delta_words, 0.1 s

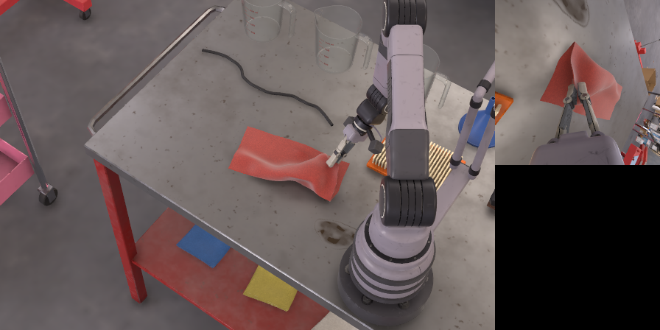R 197 1596 1114, -50 81 -30, -73 -59 -35, 3. Camera 1656, 0 82 57, 100 1 0

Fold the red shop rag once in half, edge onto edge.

R right 9 down 25 away 10 ccw 8 tipleft 3 open 3
